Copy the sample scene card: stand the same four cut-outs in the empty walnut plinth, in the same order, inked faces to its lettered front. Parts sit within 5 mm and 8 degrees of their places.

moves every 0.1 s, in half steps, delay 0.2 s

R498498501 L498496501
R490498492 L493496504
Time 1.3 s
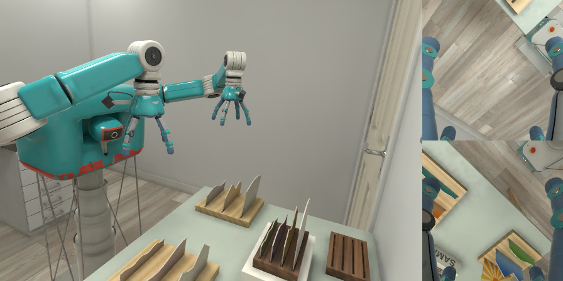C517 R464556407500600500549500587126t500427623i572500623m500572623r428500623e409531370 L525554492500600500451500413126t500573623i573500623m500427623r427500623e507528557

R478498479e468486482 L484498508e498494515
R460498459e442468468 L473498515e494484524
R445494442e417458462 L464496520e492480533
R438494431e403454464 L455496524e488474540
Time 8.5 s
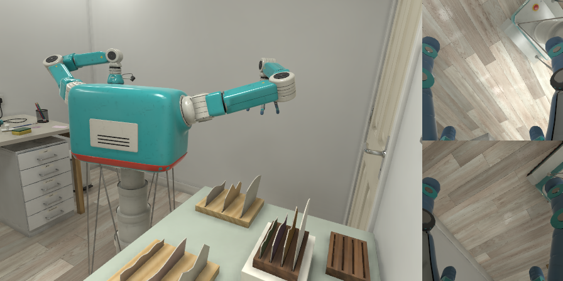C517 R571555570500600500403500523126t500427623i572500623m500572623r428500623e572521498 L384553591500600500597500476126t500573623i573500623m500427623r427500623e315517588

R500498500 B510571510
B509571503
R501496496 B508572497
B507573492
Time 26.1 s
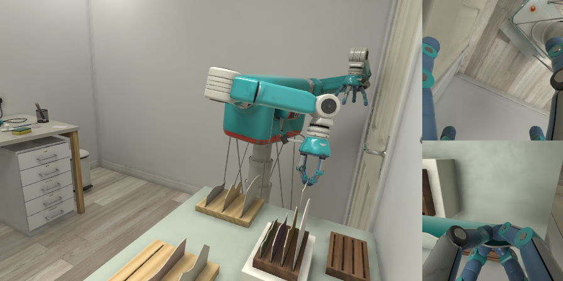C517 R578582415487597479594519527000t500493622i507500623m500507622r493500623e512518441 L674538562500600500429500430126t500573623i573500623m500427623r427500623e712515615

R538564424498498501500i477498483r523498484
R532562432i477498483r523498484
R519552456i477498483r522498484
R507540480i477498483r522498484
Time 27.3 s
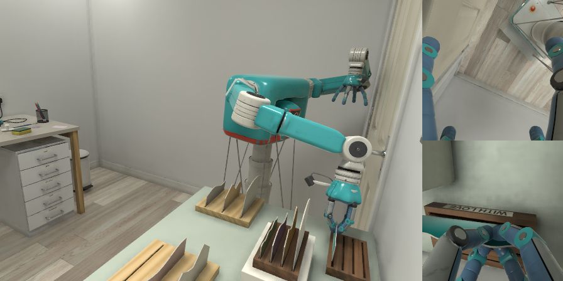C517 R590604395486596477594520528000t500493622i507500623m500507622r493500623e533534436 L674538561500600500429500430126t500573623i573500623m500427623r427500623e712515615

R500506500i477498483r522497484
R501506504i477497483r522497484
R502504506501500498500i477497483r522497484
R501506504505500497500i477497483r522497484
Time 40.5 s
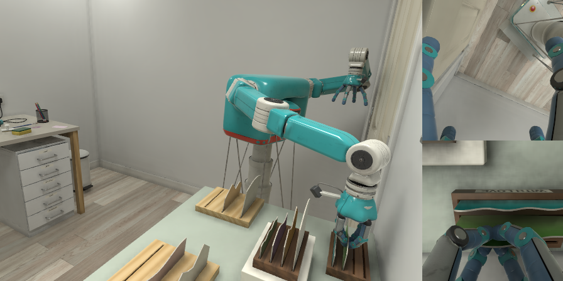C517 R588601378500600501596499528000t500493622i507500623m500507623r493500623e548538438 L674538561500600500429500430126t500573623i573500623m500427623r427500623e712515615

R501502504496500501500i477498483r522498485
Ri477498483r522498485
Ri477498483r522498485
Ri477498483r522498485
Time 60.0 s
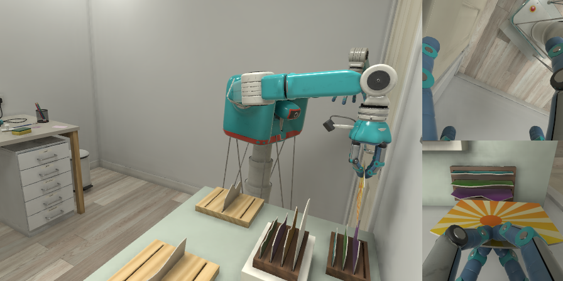C517 R597562388504600494596498529001t500493622i507500622m500507622r493500622e539519437 L674538561500600500429500430126t500573623i573500623m500427623r427500623e712515615

R498584486
R497566497
R498542501
R498518501
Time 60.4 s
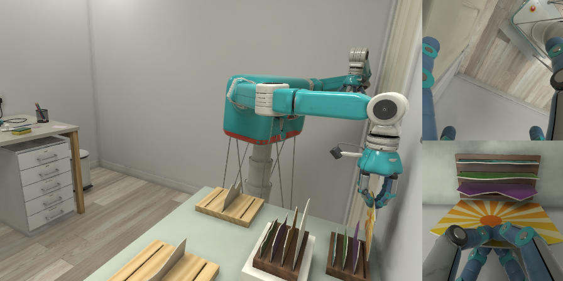C517 R598577379505600494595497530001t500493622i507500622m500507622r493500622e547527437 L674538561500600500429500430126t500573623i573500623m500427623r427500623e712515615

hold
hold
hold
hold
hold
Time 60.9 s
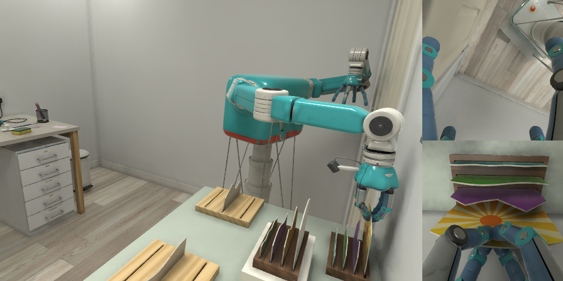C517 R598584379505600493595497530001t500493622i507500622m500507622r493500622e547530437 L674538561500600500429500430126t500573623i573500623m500427623r427500623e712515615

R497494503
hold
hold
hold
R501500498
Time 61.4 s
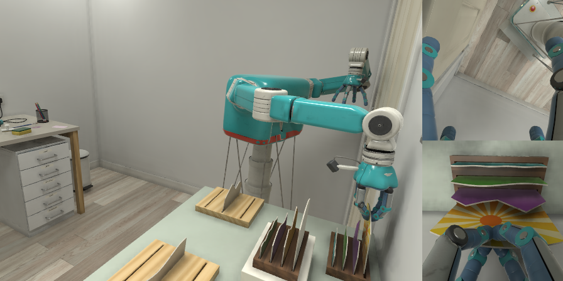C517 R598583379505600493596497529001t500493622i507500622m500507622r493500622e547530437 L674538561500600500429500430126t500573623i573500623m500427623r427500623e712515615

R501504496
R501508496
R499510498
R498508499
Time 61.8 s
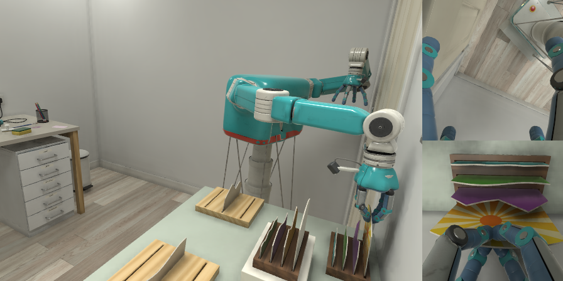C517 R598584378505600493596497529001t500493622i507500622m500507622r493500622e548530437 L674538561500600500429500430126t500573623i573500623m500427623r427500623e712515615

R497506497498500501500
R500506500495500503500
R503508505493500504500i478500484m500480487
R502508508493500504500
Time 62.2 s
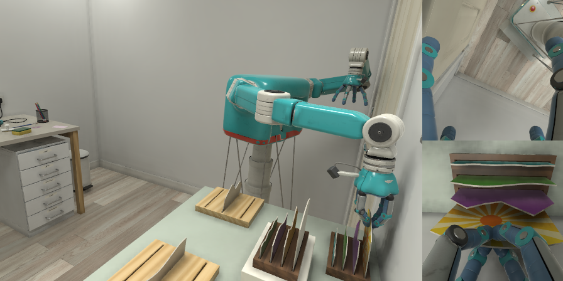C517 R598587378504600493596498530001t500493622i507500622m500507622r493500622e549531437 L674538561500600500429500430126t500573623i573500623m500427623r427500623e712515615

R502506508
R501502504498502501500
hold
hold
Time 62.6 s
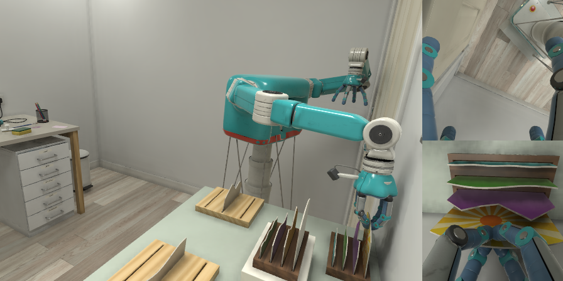C517 R599589379502599489596501530001t500493622i507500622m500507622r493500622e547532437 L674538562500600500429500430126t500573623i573500623m500427623r427500623e712515615

R498500501t500510494i483500489m500485491r517500489
Rt500504498i494500497m500495497r506500497
Rt500499500i501500500m500501500r499500500
Rt500498500i502500500m500502500r498500500
R500498500t500497500i503500500m500503500r497500500
R501494502t500496500i504500500m500504500r496500500
R501476502t500492500i509500500m500508500r491500500
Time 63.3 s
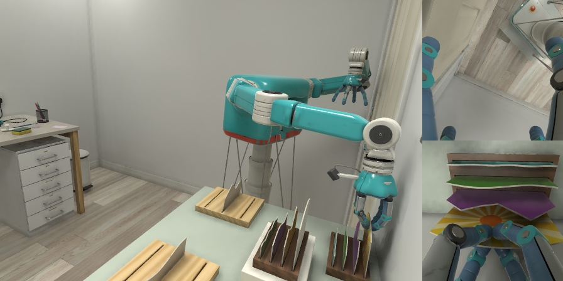C517 R599589379502599488596501529005t500491622i509500623m500509622r491500623e547532437 L674538562500600500429500430126t500573623i573500623m500427623r427500623e712515615

R499456504t500495500i506500500m500506501r494500500
R495440522t500489500i512500500m500512501r488500500
R492432541t500495501i505500501m500505501r495500501
R486434566t500489501i511500501m500512501r489500501
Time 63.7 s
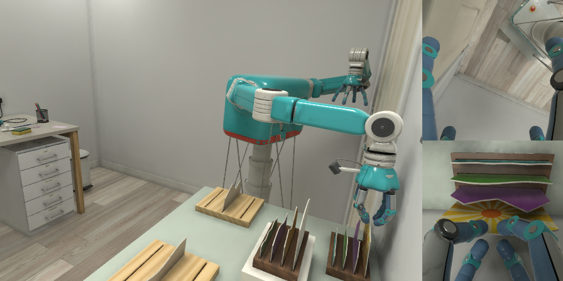C517 R599584380502599488596501529019t500484622i516500623m500516622r484500623e547530437 L674538561500600500429500430126t500573623i573500623m500427623r427500623e712515615

R483440583t500495500i505500500m500505500r495500500
R481450586t500489500i512500500m500512500r488500500
R484458579t500497500i503500500m500503500r497500500
R488468563t500491500i510500500m500510500r490500500
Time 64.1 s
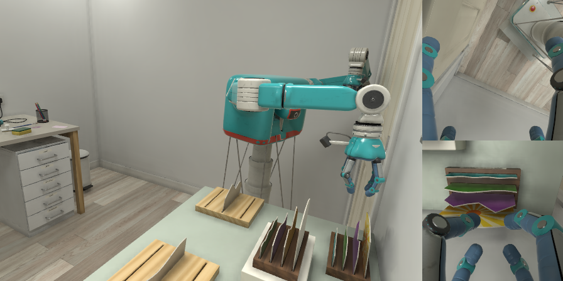C517 R596571394502599488596502529039t500474623i525500623m500526623r475500623e534523436 L674538561500600500429500430126t500573623i573500623m500427623r427500623e712515615

R493478543t500485500i515500500m500516500r484500500
R495486522t500478500i523500500m500523500r477500500
Rt500475500i527500500m500526500r474500500
Rt500473499i528500499m500527499r473500499
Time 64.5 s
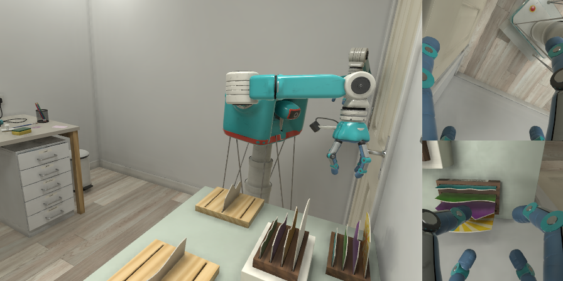C517 R594566406502599488596502529067t500459623i539500623m500539624r461500624e526519437 L674538562500600500429500430126t500573623i573500623m500427623r427500623e712515615

Rt500480500i522500499m500521499r478500499
hold
Rt500497500
Rt500499500
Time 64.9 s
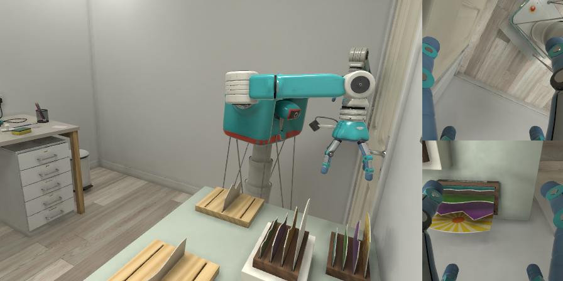C517 R594565406502599488596501529126t500429623i570500623m500570623r430500623e525519437 L674538561500600500429500430126t500573623i573500623m500427623r427500623e712515615

hold
hold
hold
Rt500501500
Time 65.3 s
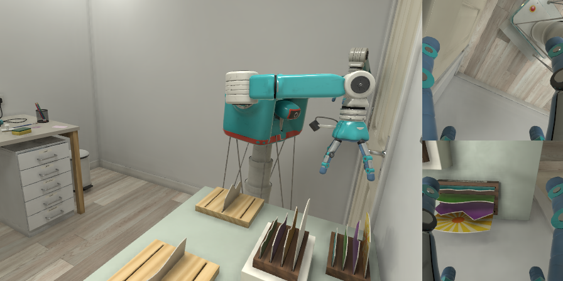C517 R594565406502599488596501529126t500427623i573500623m500573623r427500623e525519437 L674538561500600500429500430126t500573623i573500623m500427623r427500623e712515615

hold
hold
hold
hold
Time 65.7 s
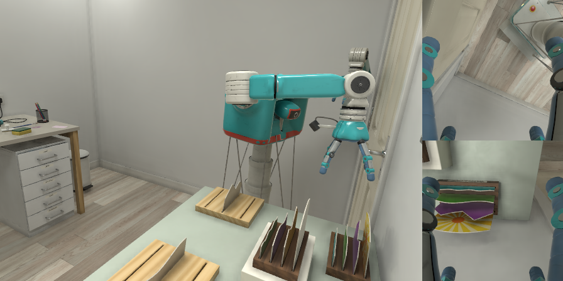C517 R594565406502599488596501529126t500427624i573500623m500573623r427500623e525519437 L674538561500600500429500430126t500573623i573500623m500427623r427500623e712515615

done
